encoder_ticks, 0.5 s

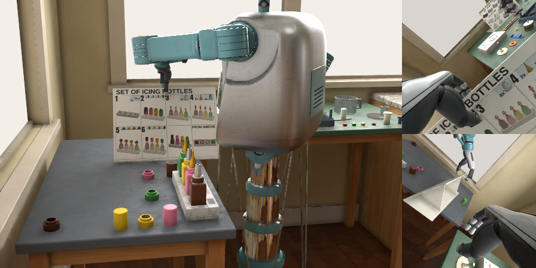R joints -37 57 57 123 90 -79 -24, 299 -449 278, 0 0 -100, 87 49 0, 35, tips 16 22 124, 21 72 126, 4 72 125. L joints 85 1 -89 75 69 -54 24, 486 -136 249, 0 0 -100, -58 82 0, 45, tips 15 -17 124, 21 -77 126, 5 -77 125. Torso joints 450. Base. Camera -503 1467 588, 44 -86 -26, -89 -46 1
1626,2695,2699,3447,3070,1146,1780,35,16,22,124,21,72,126,4,72,125,3020,2061,1030,2902,2835,1434,2320,45,15,-17,124,21,-77,126,5,-77,125,450,0,0,2048

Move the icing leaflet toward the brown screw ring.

1626,2695,2699,3447,3070,1146,1780,35,16,21,124,21,72,126,4,72,125,3015,2060,1027,2902,2825,1436,2330,34,16,-23,124,21,-71,126,5,-72,125,450,0,0,2048
